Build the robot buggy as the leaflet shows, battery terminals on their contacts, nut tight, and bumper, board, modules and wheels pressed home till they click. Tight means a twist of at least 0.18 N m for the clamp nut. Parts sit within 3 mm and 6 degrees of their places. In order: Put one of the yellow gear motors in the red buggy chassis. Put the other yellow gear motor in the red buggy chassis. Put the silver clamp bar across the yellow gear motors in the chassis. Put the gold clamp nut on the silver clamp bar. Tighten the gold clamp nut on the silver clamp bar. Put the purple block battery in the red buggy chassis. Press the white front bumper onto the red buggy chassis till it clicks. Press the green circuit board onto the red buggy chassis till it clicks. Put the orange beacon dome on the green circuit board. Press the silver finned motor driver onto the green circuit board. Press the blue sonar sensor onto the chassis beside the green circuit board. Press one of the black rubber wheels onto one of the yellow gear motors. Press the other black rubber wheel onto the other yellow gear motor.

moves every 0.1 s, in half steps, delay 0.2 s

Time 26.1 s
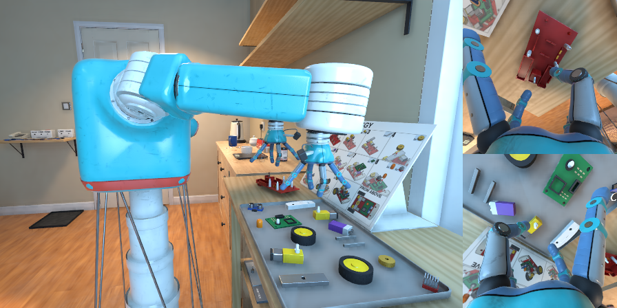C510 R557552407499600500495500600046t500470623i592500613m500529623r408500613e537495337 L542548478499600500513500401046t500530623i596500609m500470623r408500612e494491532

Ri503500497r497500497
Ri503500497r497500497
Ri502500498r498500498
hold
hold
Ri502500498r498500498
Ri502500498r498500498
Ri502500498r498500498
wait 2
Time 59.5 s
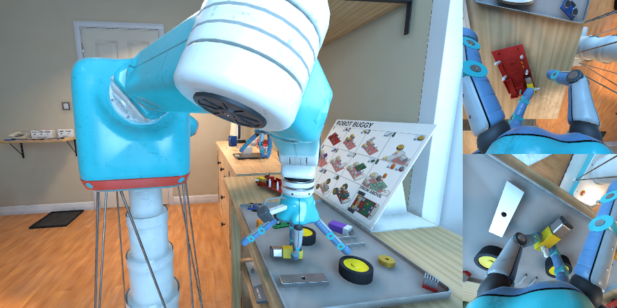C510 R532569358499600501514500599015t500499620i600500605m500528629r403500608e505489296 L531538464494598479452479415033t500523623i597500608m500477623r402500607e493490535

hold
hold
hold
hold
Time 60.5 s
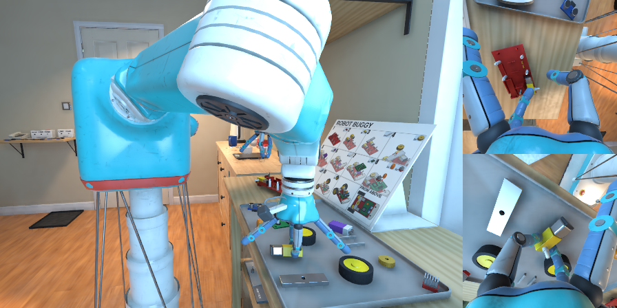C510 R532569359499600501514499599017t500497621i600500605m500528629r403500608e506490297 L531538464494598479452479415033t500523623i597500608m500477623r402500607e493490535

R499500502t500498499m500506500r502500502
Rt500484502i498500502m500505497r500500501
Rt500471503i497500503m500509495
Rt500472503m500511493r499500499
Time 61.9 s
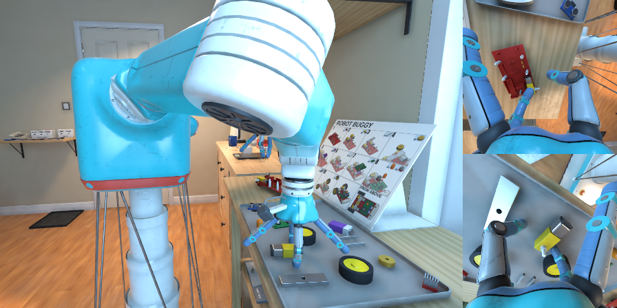C510 R532569360499600500514500599056t500466623i597500608m500535623r403500608e506490297 L531538464494598479452479415033t500523623i597500608m500477623r402500607e493490535

R496496507499492502500
R498496508501492503500
R500496509501492503500
R501494507499494502500
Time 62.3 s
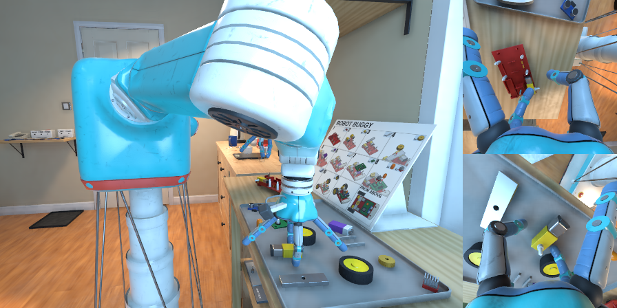C510 R532569362498600500509500600056t500466623i597500608m500535623r403500608e508491298 L531538464494598479452479415033t500523623i597500608m500477623r402500607e493490535

R499496506499494502500
R498496504
R498496504502498501500
hold
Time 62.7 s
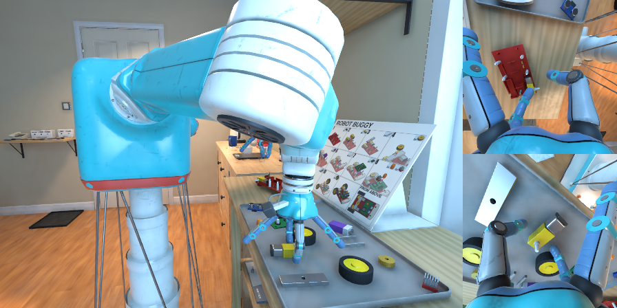C510 R532569363496600500504500600056t500466623i597500608m500535623r403500608e509492299 L531538464494598479452479415033t500523623i597500608m500477623r402500607e493490535

R498496499500498500500
R498496499
hold
hold
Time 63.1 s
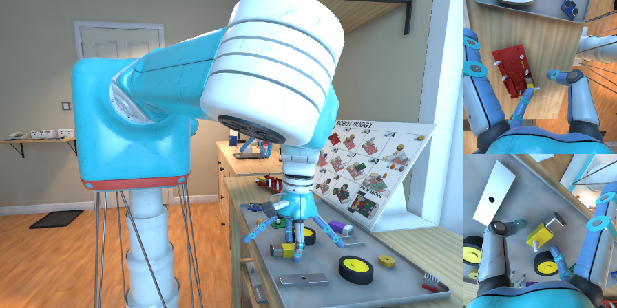C510 R532569363496600500503500600056t500466623i597500608m500535623r403500608e509492299 L531538464494598479452479415033t500523623i597500608m500477623r402500607e493490535

Rt500505500m500495500
hold
Rt500505500m500495500
Rt500505500m500495500
Rt500505500m500495500
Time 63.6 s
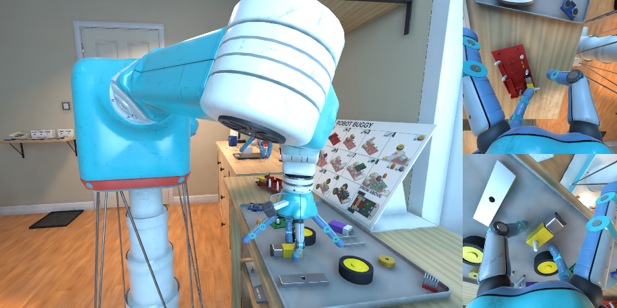C510 R532569363496600500503500600047t500471623i597500608m500531623r403500608e509492299 L531538464494598479452479415033t500523623i597500608m500477623r402500607e493490535

Rt500505500m500495500
Rt500505500m500495500
Rt500505500m500495500
Rt500505500m500495500
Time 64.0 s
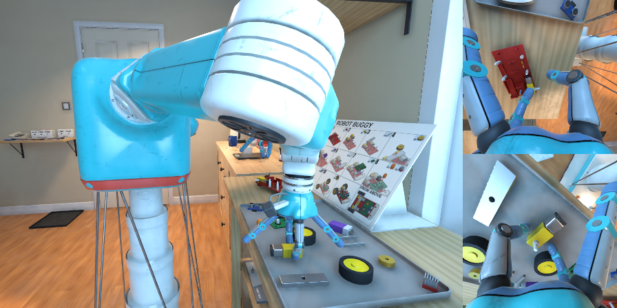C510 R532569363496600500503500600036t500476623i597500608m500526623r403500608e509492299 L531538464494598479452479415033t500523623i597500608m500477623r402500607e493490535

Rt500505500m500495500
Rt500505500m500495500
Rt500505500m500495500
Rt500505500m500495500
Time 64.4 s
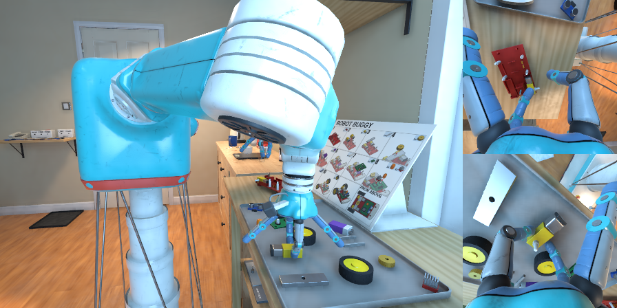C510 R532569363496600500503500600025t500482623i597500608m500520623r403500608e509492299 L531538464494598479452479415033t500523623i597500608m500477623r402500607e493490535

Rt500505500m500494500
Rt500504498m500492497r501500501
Rt500514491i497500502m500478487r504500503
Rt500523483i495500505m500467474r505500504
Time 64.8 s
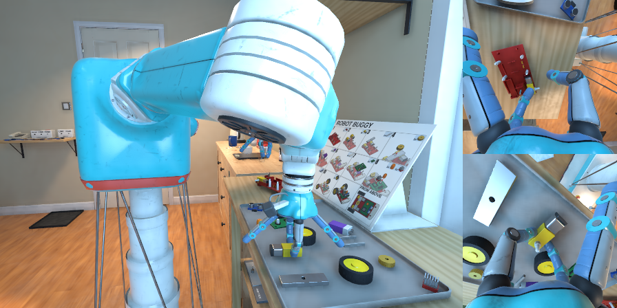C510 R532569363496600500503500600019t500485624i597500608m500517624r404500608e509492299 L531538464494598479452479415033t500523623i597500608m500477623r402500607e493490535

Rt500526481m500465471r505500504
Ri495500504m500465472r505500504
Ri495500504r505500504
Rt500525483i495500504r505500504
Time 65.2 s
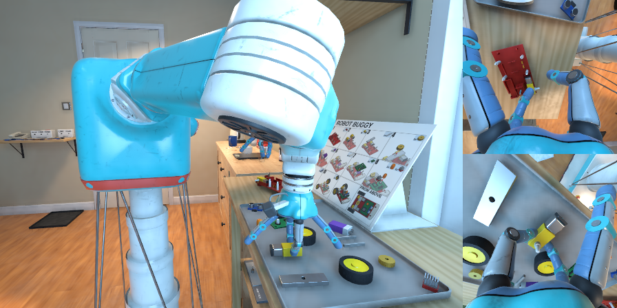C510 R532569363496600500503500600015t500487622i592500612m500515622r409500613e509492299 L531538464494598479452479415033t500523623i597500608m500477623r402500607e493490535

Ri494500504r506500504
hold
Ri496500503r506500504
Ri495500503r506500503
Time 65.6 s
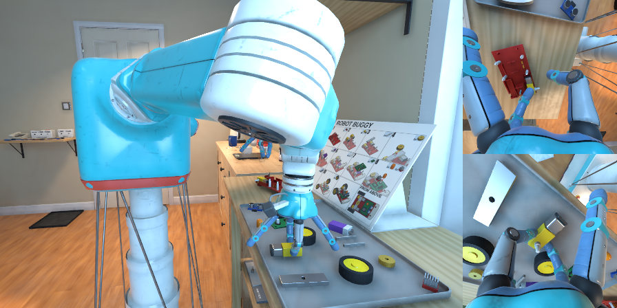C510 R532569363496600500503500600015t500487622i585500617m500515623r415500617e509492299 L531538464494598479452479415033t500523623i597500608m500477623r402500607e493490535

R500494500
R498490499i499500501
R498482499i499500501r503500502
R499478502r504500502
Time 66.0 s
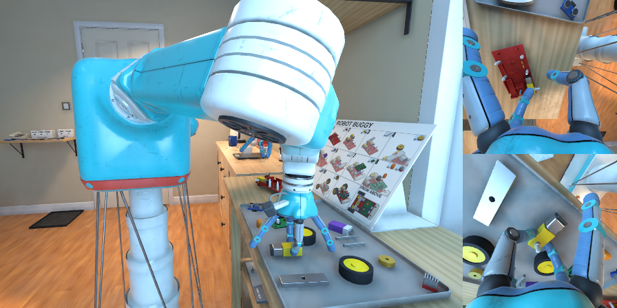C510 R532568363496600500503500600015t500487622i581500620m500515623r421500620e509492299 L531538464494598479452479415033t500523623i597500608m500477623r402500607e493490535

R499474506i501500499
R499472511i503500498r501500500
R501472512i503500498r501500500
R502470514e510488507
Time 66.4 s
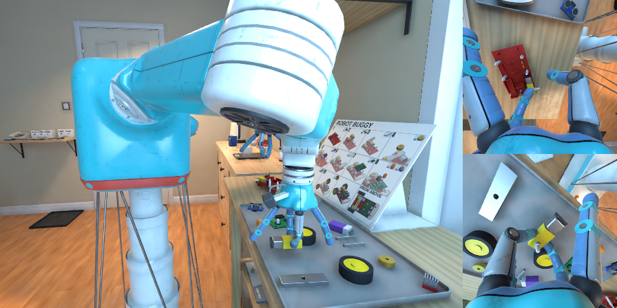C510 R532564364496600500503500600015t500487622i581500620m500515623r424500622e509490299 L531538464494598479452479415033t500523623i597500608m500477623r402500607e493490535

R502470514
R504472515
R502474514
R501476512
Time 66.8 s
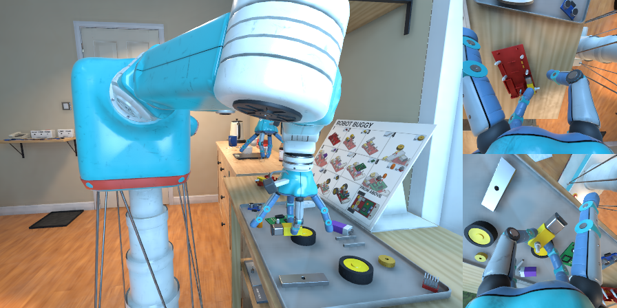C510 R533558368496600500503500600015t500487622i583500619m500515623r425500622e512488301 L531538464494598479452479415033t500523623i597500608m500477623r402500607e492490535

R500480509
R500486504
R499490502
hold
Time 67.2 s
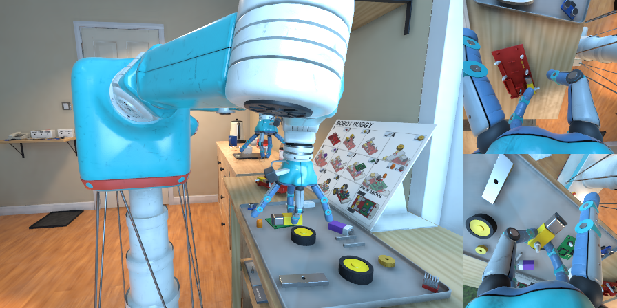C510 R533554370496600500503500600015t500487622i583500619m500515623r425500622e513488302 L531538464494598479452479415033t500523623i597500608m500477623r402500607e492490535

hold
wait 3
R497494510504500500500 L497496496497496501500t500506501i499500501m500493500r502500502
R498490523511500501500 L497494496497494501500
R499484535517498502500 L497492496497492501500t500506500m500494500
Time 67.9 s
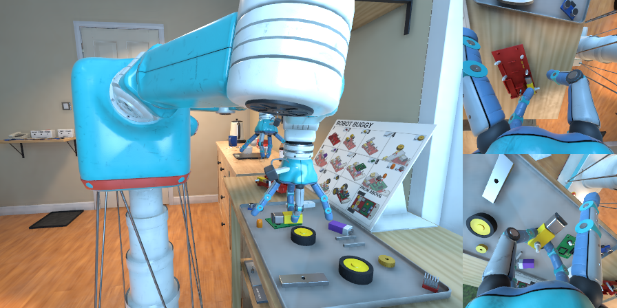C510 R533554370496600501503499600015t500487622i583500619m500515623r425500622e513487302 L531538464494598479453479414033t500523623i597500608m500477623r402500607e492490535

R500482547521498502500 L496492494496488500500
R500480555526498502500 L495492491495486502500
R501478563530496503500 L495490488494484504500
R501478563530496503500 L495490487495484502500
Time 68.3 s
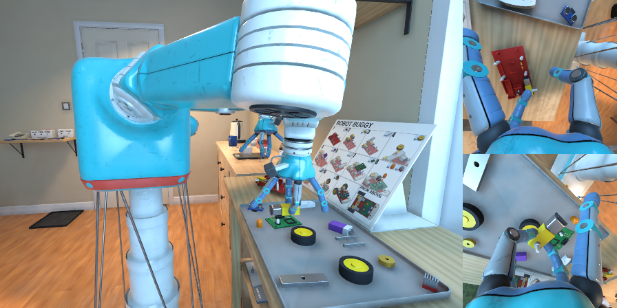C510 R533551379495599514502486599015t500487622i583500619m500515623r425500622e514489303 L530537463495597476460476412046t500530623i596500608m500470623r404500608e492491536

R502478563530498503500 L495490488495484502500
R501478565530498503500 L496490489495484502500
R501478567530496503500 L496490489495486502500
R499478566530496502500 L495488488495486502500
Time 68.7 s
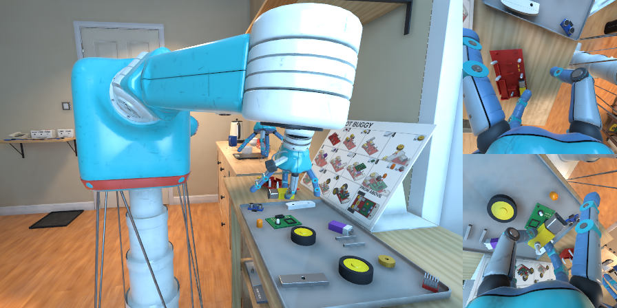C510 R534547394492593536501464593015t500487622i583500619m500515622r425500622e517493306 L530535460496596471471471409047t500530623i596500608m500470623r404500609e492491536

R499480566530498502500e515522519 L495488488494484504500
R499486566530498503500 L495490488494484504500
R501490567530496503500 L496490489495484502500
R503490566530496503500 L499488488495484502500
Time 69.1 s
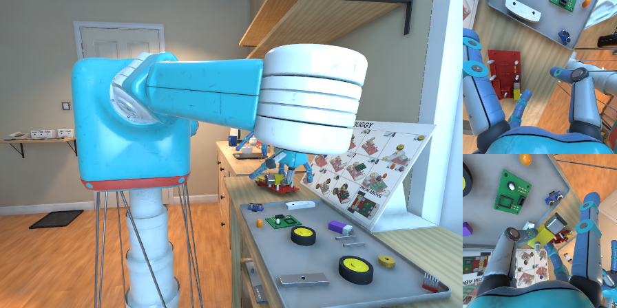C510 R535543409490582556499444583015t500487622i583500619m500515622r425500622e521499311 L529534458498594467483467407047t500530623i596500608m500470623r404500609e492492536

R501494565530498503500 L496490489495484502500
R500496564529498501500 L495490488495486502500
R499496566529498501500 L496490489495484502500
R501494567530498503500 L496490489495484502500
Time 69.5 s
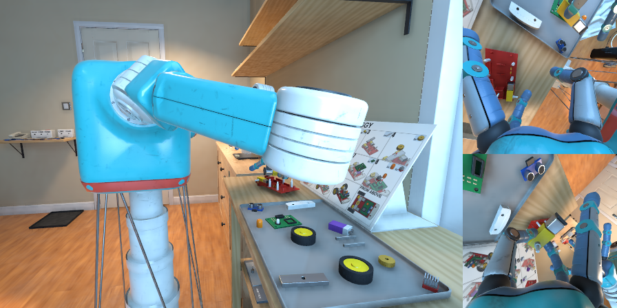C510 R536542425487568572499427568015t500487622i583500619m500515622r425500622e524509317 L529532456501593463495463407047t500530623i596500608m500470623r404500609e491492537

R501494565530498503500 L495490491495486502500
R501494558526498502500 L495492491495488502500
R500494547521498502500 L495492491495488502500
R499496533515498501500 L496492494497492501500
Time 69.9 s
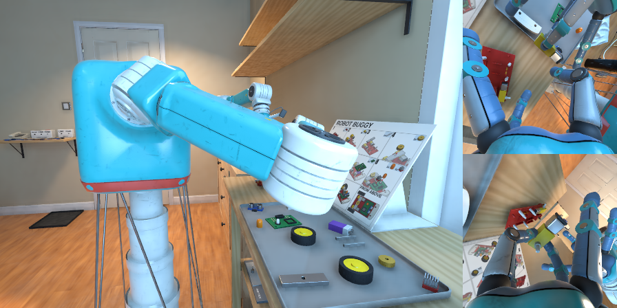C510 R536541440484550585499414551015t500487622i583500619m500515622r425500622e525520326 L528531453503591459506459409047t500530623i596500608m500470623r404500609e491493537

R498496523511498501500 L497494496500496500500
L498494499500498500500
hold
R498496499
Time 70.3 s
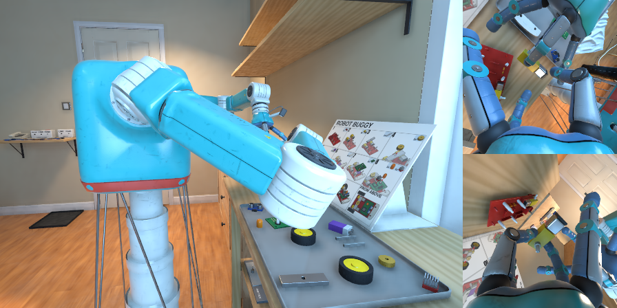C510 R537541447482541589499409541015t500487622i583500619m500515622r425500622e524525330 L528530452505591458511458410047t500530623i596500608m500470623r404500609e491492537

hold
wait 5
L499502497
L500506496
L499512493
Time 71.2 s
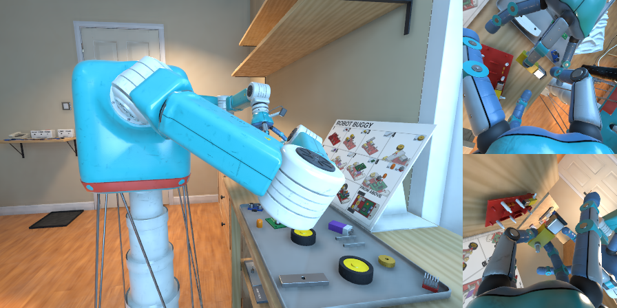C510 R537541447482541589499409541015t500487622i583500619m500515622r425500622e524525330 L528531452505591458511458410047t500530623i596500608m500470623r404500609e491493537

L498516490
L499520488
L501522489
L500520491
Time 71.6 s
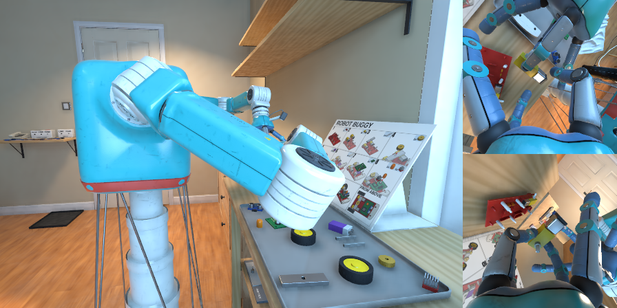C510 R537541447482541589499409541015t500487622i583500619m500515622r425500622e524525330 L528535450505591458511458410047t500530623i596500608m500470623r404500609e492495536

L499514493
L498510495
L498506495
hold
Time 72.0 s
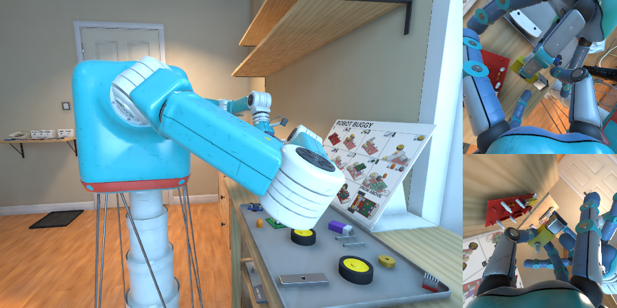C510 R537541447482541589499409541015t500487622i583500619m500515622r425500622e524525330 L528539449505591458511458410047t500530623i596500608m500470623r404500609e492497535

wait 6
Lt500496500i501500500m500505500
hold
Lt500496500m500505500
Lt500496501m500506500
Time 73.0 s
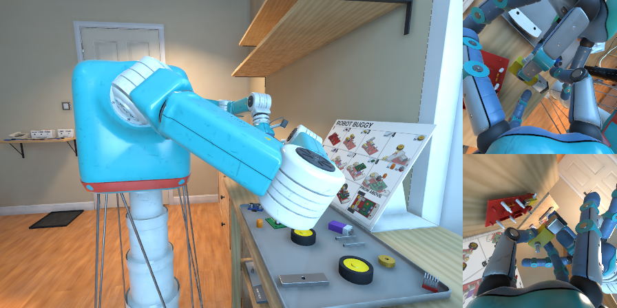C510 R537541447482541589499409541015t500487622i583500619m500515622r425500622e524525330 L528539448505591458511458410041t500527623i597500608m500473623r404500609e492498534

Lt500496501m500506500
Lt500495500m500506500
Lt500494500m500506500
Lt500494500m500506500
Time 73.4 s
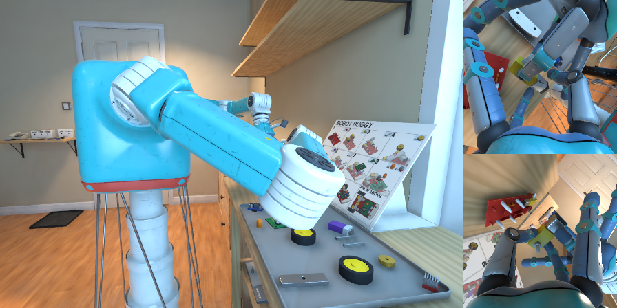C510 R537541447482541589499409541015t500487622i583500619m500515622r425500622e524525330 L528539448505591458511458410031t500523624i597500608m500479623r404500609e492498534

Lt500494500m500506500
Lt500494500m500506500
Lt500494500m500506500
Lt500494500m500506500
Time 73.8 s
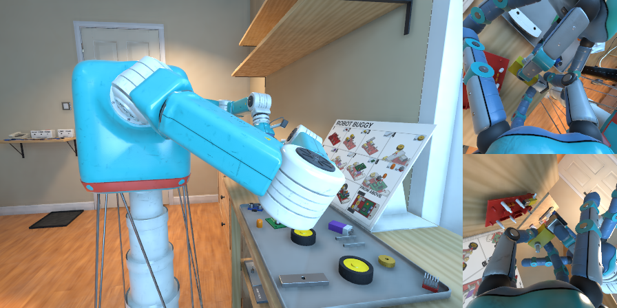C510 R537541447482541589499409541015t500487622i583500619m500515622r425500622e524525330 L528539448505591458511458410017t500516624i597500608m500485624r404500609e492498534

Lt500494497m500510495
Lt500485490i497500502m500524484r503500503
Lt500476482i495500505m500535470r505500504
Lt500474480i495500505m500536468r505500504
